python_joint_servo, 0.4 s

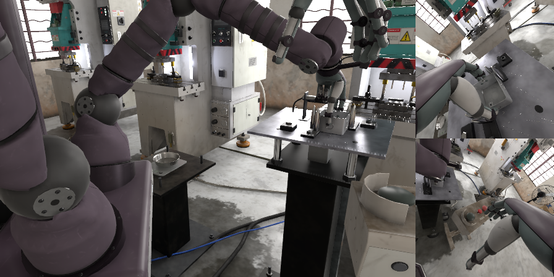R joints -25 -11 7 116 -40 57 42, 475 -165 697, 0 0 -100, 100 0 0, 114, tips 15 -24 137, 21 109 141, 4 109 141, -13 110 136, -28 111 118. L joints -21 38 -4 89 -62 58 98, 713 151 491, 0 0 -100, -69 -72 0, 70, tips 15 -1 140, 24 -86 141, 7 -86 140, -9 -37 58, -23 -35 52. Torso joints 528. Camera 233 -590 738, 14 92 -35, 99 -16 -3
right.servo_j([-0.441, -0.192, 0.119, 2.016, -0.691, 0.993, 0.736])
right.gripper.move(0.114)
right.move_thumb(0.015, -0.024, 0.137)
right.move_index(0.021, 0.109, 0.141)
right.move_middle(0.004, 0.109, 0.141)
right.move_ring(-0.013, 0.110, 0.136)
right.move_little(-0.028, 0.111, 0.118)
left.servo_j([-0.375, 0.670, -0.072, 1.554, -1.087, 1.008, 1.706])
left.gripper.move(0.070)
left.move_thumb(0.015, -0.001, 0.140)
left.move_index(0.024, -0.086, 0.141)
left.move_middle(0.007, -0.086, 0.140)
left.move_ring(-0.009, -0.037, 0.058)
left.move_little(-0.023, -0.035, 0.052)
torso.move(0.528)

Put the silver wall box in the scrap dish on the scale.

left.servo_j([-0.398, 0.624, -0.031, 1.407, -1.009, 1.156, 1.551])
left.gripper.move(0.055)
left.move_thumb(0.016, -0.020, 0.139)
left.move_index(0.023, -0.075, 0.140)
left.move_middle(0.006, -0.075, 0.139)
